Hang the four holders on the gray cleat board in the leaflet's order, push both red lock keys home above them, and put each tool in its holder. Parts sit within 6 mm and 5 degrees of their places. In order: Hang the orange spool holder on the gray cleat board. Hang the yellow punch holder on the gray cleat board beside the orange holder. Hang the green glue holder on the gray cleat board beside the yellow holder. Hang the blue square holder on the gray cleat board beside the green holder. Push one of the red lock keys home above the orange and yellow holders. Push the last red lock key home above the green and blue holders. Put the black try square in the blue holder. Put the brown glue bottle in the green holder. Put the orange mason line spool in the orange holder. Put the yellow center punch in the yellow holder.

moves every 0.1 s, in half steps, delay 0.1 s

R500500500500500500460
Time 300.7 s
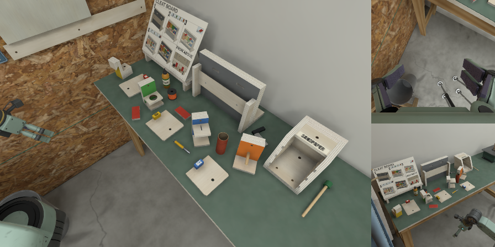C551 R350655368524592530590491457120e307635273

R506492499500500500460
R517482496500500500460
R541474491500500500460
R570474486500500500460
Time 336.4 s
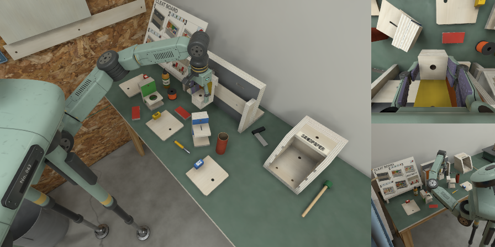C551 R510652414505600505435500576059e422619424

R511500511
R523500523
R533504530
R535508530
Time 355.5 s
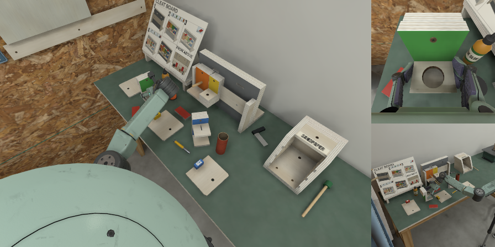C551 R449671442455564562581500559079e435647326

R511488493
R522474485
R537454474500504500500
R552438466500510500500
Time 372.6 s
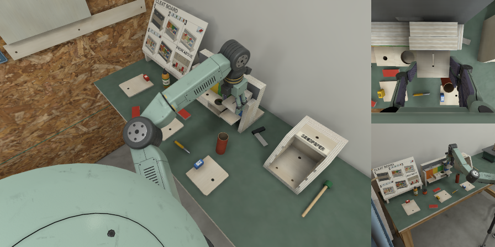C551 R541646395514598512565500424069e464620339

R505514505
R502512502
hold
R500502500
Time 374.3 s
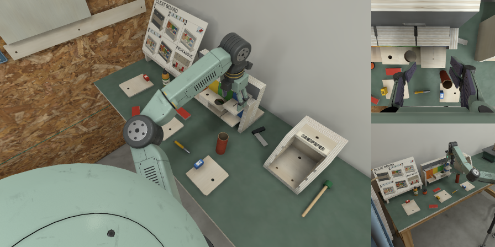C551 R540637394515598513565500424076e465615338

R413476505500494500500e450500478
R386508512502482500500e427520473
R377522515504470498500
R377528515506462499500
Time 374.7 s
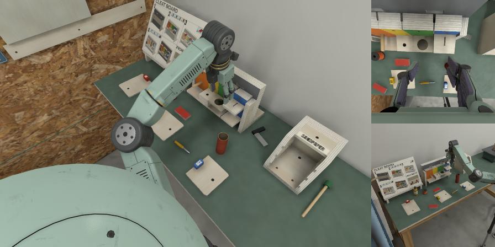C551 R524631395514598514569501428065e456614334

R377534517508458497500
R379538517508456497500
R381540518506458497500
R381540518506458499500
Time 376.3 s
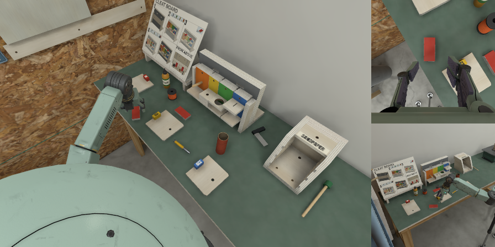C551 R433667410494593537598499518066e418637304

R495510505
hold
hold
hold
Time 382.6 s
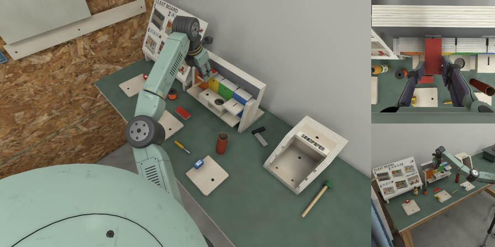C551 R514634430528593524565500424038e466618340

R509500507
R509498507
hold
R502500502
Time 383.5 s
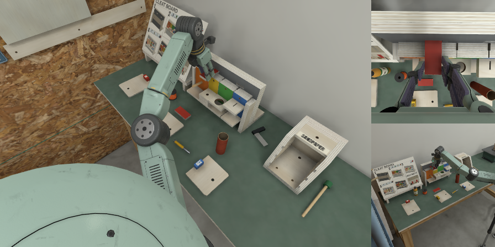C551 R516635432528593525565500424038e470618341

R511500509
R509500509
R507500507
R503500504
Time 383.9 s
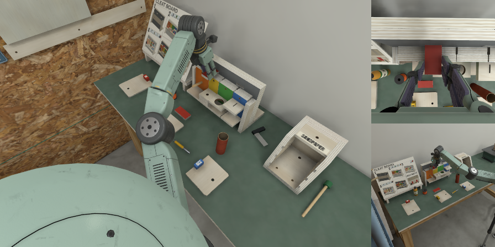C551 R518635433528593524565500424038e473617342

hold
hold
R502500500500500500515
R502500500500500500513
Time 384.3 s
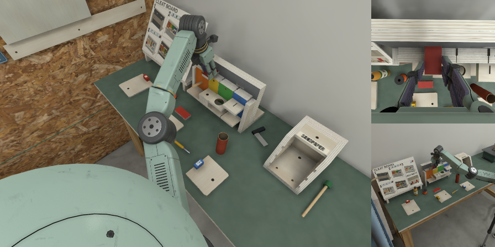C551 R519635434528593524565500424038e474617342

hold
hold
hold
hold
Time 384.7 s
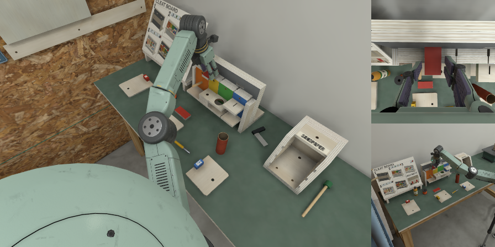C551 R519635434528593524565500424052e475617342

R498498500
R493486495
R485470488
R475450477
R467436470500498500520
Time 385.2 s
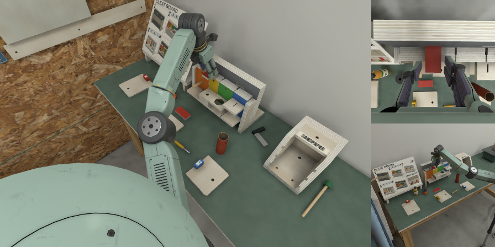C551 R518632433528593524565500424052e474616341

R467440472498488500500
R473456477498478500500
R476478479496462500500
R476494479494450499500
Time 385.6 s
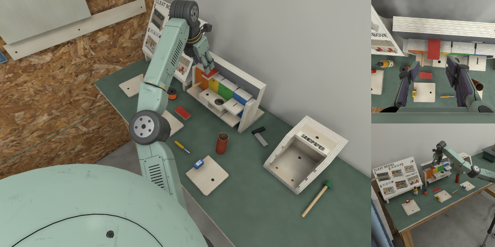C551 R511621427526593526571500430065e470610338

R476512479494442501500
R476526479494438501500
R476540479494436501500e463514489
R476548481492434499500
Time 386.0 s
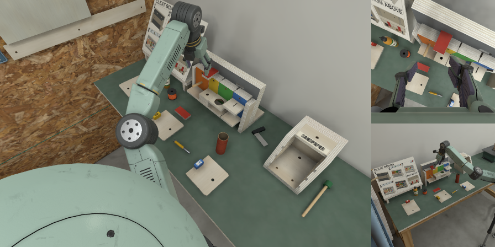C551 R506622423514594531593498463072e461609334

R478556481492434499500
R480558483492434499500
R480560483492436501500
R482564486494436501500
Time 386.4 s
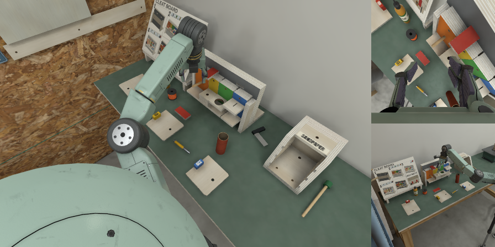C551 R502633419500595530600497509072e456612333

R483564490494442501500
R485558492494448499500
R488548497494456499500
R492538499496464500500
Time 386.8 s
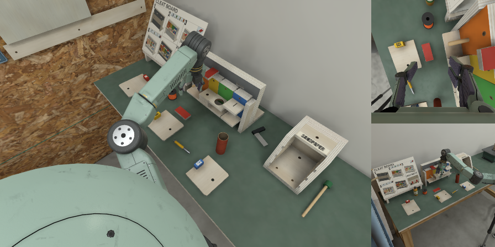C551 R498646417488597523587499549072e455616333

R496528502498474500500
R498518502498484500500
hold
hold
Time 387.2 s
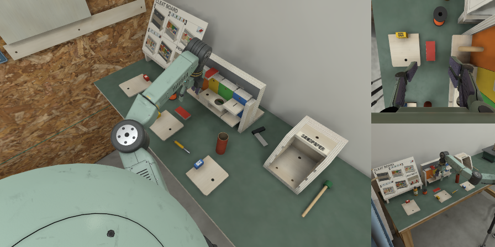C551 R497652417484597518575500566072e456618335

hold
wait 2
R498514500
R498528502
R496550503
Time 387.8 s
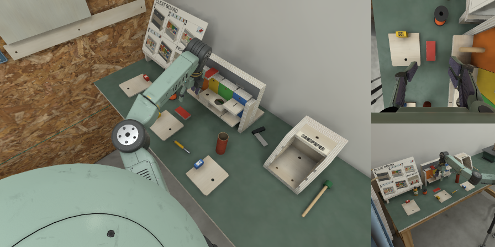C551 R497653417484597518575500567072e456618335

R498562504
R496576503500498500500
R496578503
R493574505
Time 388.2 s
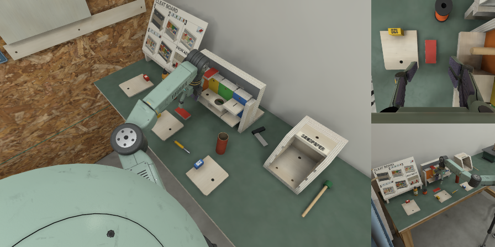C551 R496666418484597518574500567072e453624335

R493572505
R495558505
R495546505
R495534505
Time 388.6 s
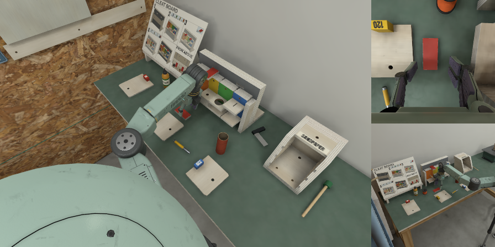C551 R495680419484597517574500567072e451631336

R496526503
R498514502
hold
hold
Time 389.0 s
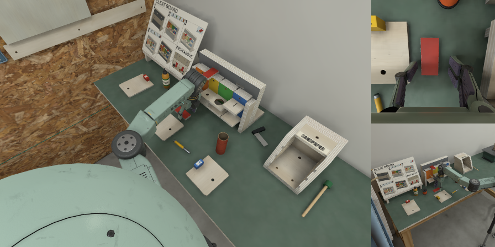C551 R494686419484597518574500567072e450634336

R500500500500500500460
R500500500500500502460
R500500500500500502460
R500500500500500500462
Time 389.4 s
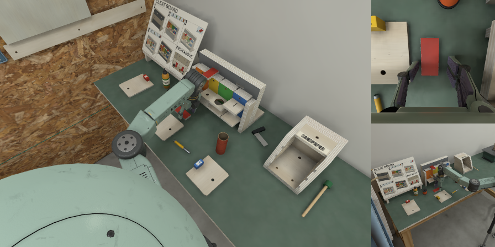C551 R494686419483597518574501567061e450634336

hold
hold
hold
hold
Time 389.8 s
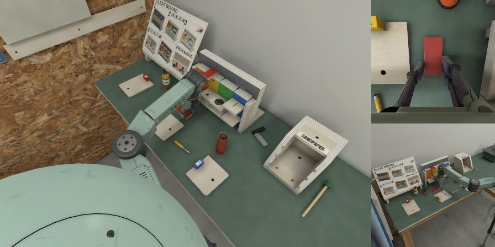C551 R494686419483597518574501567039e450634336

hold
hold
R500494500
R500486500
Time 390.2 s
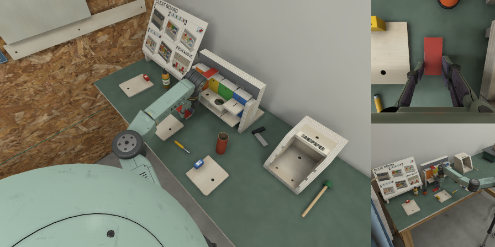C551 R494686419483597517574501567039e450634336

R500474502
R500466500
R500464500
R500472500
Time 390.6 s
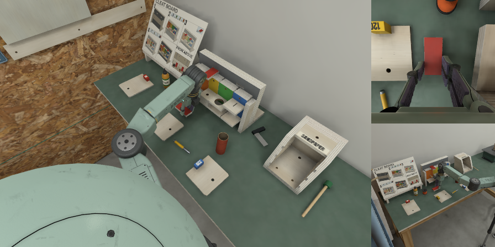C551 R494680419483597518574500567039e451631336

R500482500
hold
hold
hold
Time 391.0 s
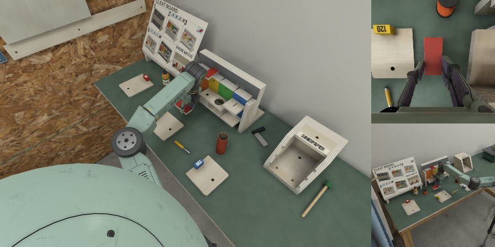C551 R494677420483597518574500567039e452629336

R502486496500506500500
R505468491500512500500
R510444485498522500500
R513432479496528498500e497478494
R519420474494538497500
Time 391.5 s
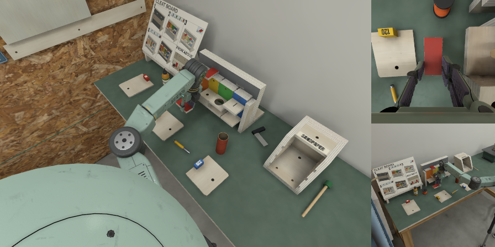C551 R495671418485597519579501561039e451626335

R526418467494546497500
R534418466496556498500
R541424465496560498500
R546430467496562498500
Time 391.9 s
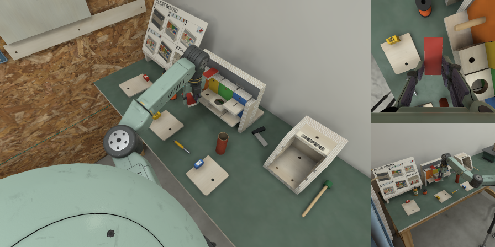C551 R500654411493598519595500532039e450620332

R550436468498562498500
R552440468500564498500
R552446470500564498500
R554454472500562498500
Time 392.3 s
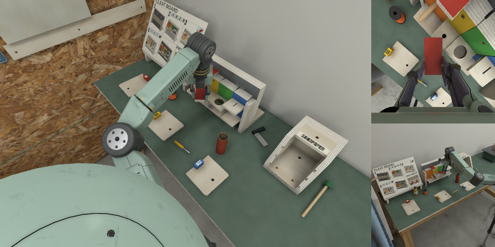C551 R510640404503598519599499487039e452616332

R557462477502560498500
R562476485504556498500
R565488494504552498500
R566500504504542498500
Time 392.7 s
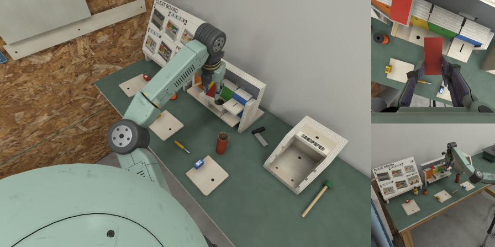C551 R522632400512598517584499446039e456614334

R561508511504534498500
R549512514502524498500
R533510512502516498500
R517504506
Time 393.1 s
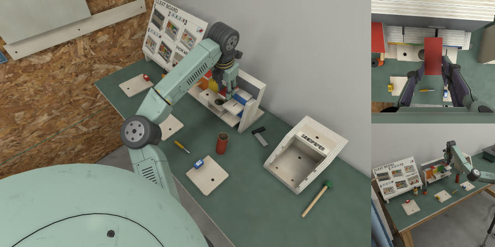C551 R534633401517597516568500427039e464615338

hold
hold
hold
hold
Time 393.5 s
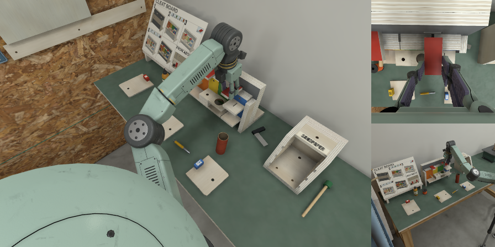C551 R537634402518597516566500425039e466616339

R503506506
R509510511
R513510512
R511504509
R509502507
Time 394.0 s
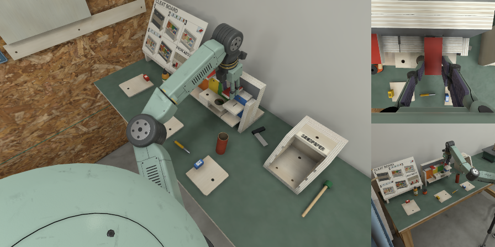C551 R538635404518597516566500425039e467616340

R509500507
hold
hold
hold
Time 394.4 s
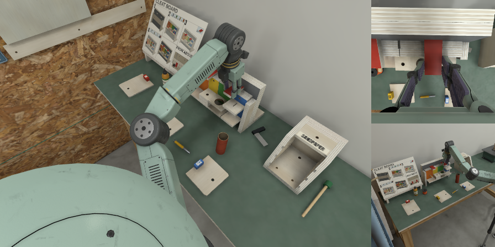C551 R540636405518597516566500425039e469616340

R503500504
R507500507
R509500509
R509500507
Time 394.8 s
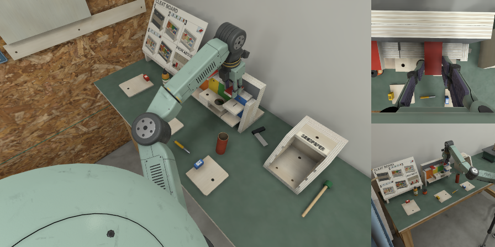C551 R541636406518597516566500425039e470616341

R509500507
R507500507
R505500505
hold
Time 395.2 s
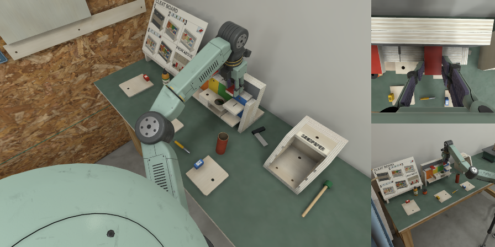C551 R542636407518597516566500425039e473616341

hold
R502500502500500498515
R502500502500500498513
hold
hold
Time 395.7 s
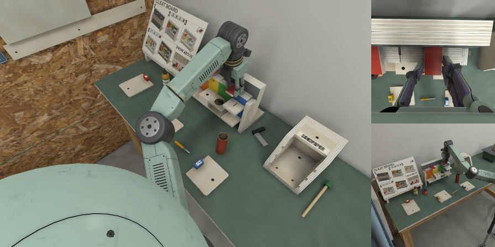C551 R543636408518597516566500424045e473616341

hold
hold
R496492498
R491478491
R484458484
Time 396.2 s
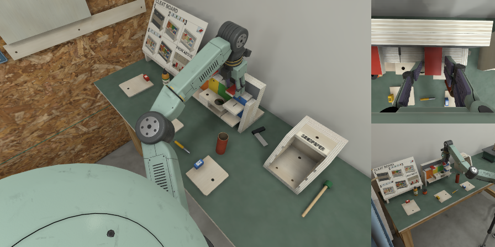C551 R542635407519597516566500424052e473616341

R481440475
R497440457500502504493
R530460435497504506500
R562486419495506507500
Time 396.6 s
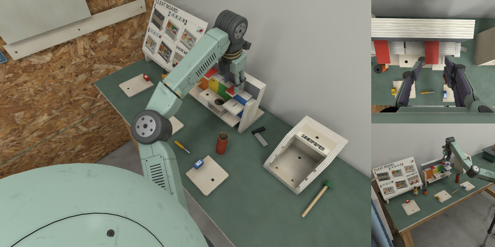C551 R540625402518597516565500424051e472610339

R581506413493508509500e535496506
R593520417493510509500
R598534427491510511500
R599554452490512513500
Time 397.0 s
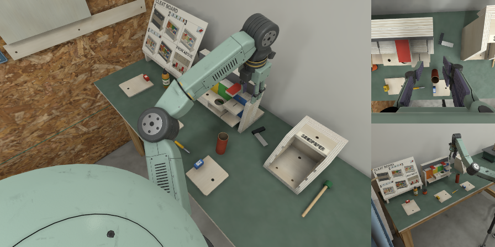C551 R555624385513598512561501421045e478608339

R594576485488514515500
R584590518488514517500
R574594539490514517500
R563598548492514515500
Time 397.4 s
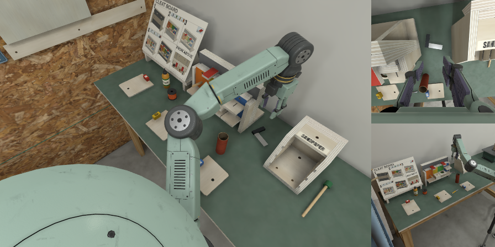C551 R574639380503600503553501415045e497612343

R550598550492512513500
R532594548493512511500
R511588540495510509500
R494574532497508508500
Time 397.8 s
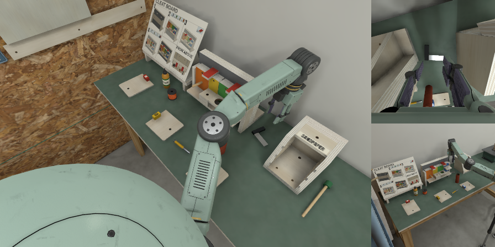C551 R585658390492600496545500411045e518621343

R489554525497504506500
R492530515
R495514505
R498502502502502500500
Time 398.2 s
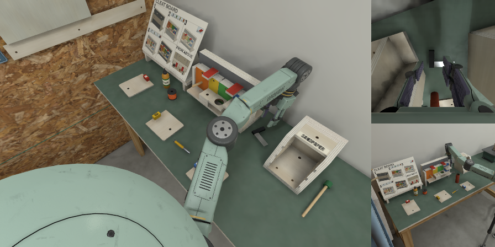C551 R584670395487599493542499409045e523627343

hold
hold
hold
R500512502
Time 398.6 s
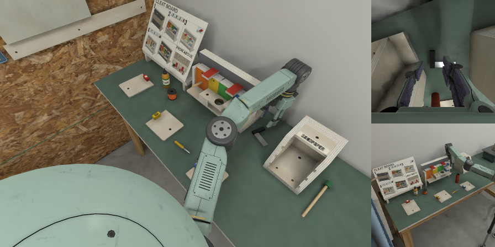C551 R584671395487599494541500409045e522627343

R502526504
R502544504
R502552504
R500552502
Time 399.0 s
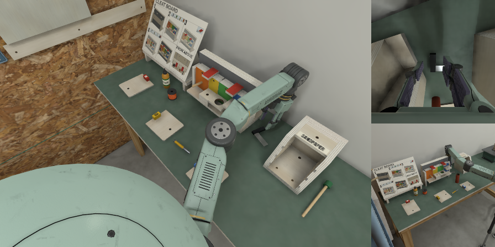C551 R584677396487599494541500409045e522629344

R498544500
R496534498
R496526498
hold
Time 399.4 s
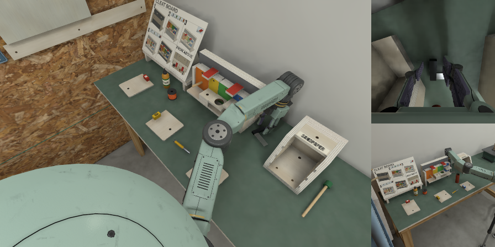C551 R584685396487599494541500409045e520634345

R500504500
hold
R500500500500500500463
hold
hold
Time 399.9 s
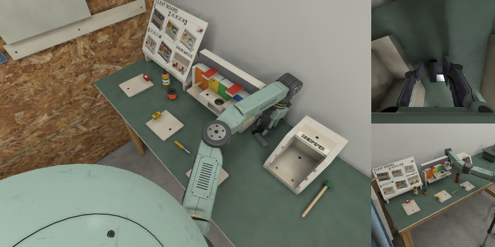C551 R584687396487599494541500409044e519635346

hold
hold
hold
hold
